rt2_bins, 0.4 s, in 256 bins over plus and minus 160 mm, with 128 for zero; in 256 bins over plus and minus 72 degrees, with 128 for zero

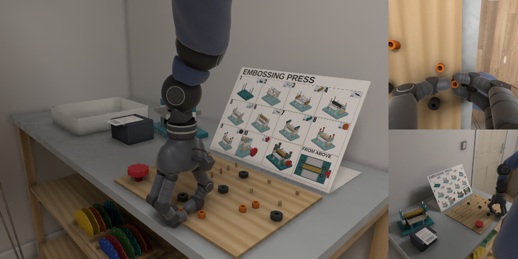R 460 -476 11, 0 0 -100, -100 -2 0, 4, tips 0 -15 158, 15 11 160, -15 11 159. Base. Camera 107 -975 389, 58 76 -29, 79 -61 0

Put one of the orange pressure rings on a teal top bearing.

0 128 128 135 128 128 128 254 128 128 128 128 128 128 128 127 128 128 128 128
